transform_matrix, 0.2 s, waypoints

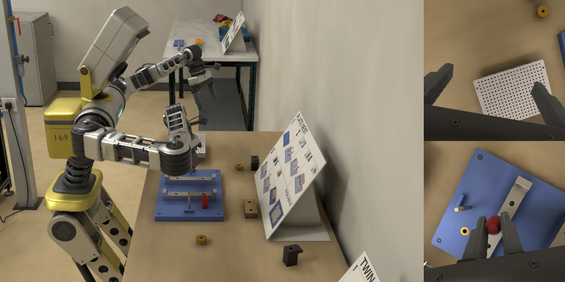R 362 -16 102, 27 22 -94, 65 -76 1, 18. L 415 318 203, 30 -16 -94, -48 -88 0, 110. Base. Camera 393 -1592 869, 2 92 -40, 100 -2 1
right matrix: 0.713 0.648 0.268 0.362 0.610 -0.762 0.218 -0.016 0.346 0.008 -0.938 0.102; gripper: 0.018
left matrix: 0.822 -0.482 0.304 0.415 -0.453 -0.876 -0.163 0.318 0.345 -0.004 -0.939 0.203; gripper: 0.110
base: 0.000 0.000 0.000

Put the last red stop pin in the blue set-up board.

right matrix: 0.678 0.690 0.252 0.326 0.649 -0.723 0.234 0.011 0.344 0.005 -0.939 0.093; gripper: 0.000
left matrix: 0.822 -0.482 0.304 0.415 -0.453 -0.876 -0.164 0.318 0.346 -0.003 -0.938 0.203
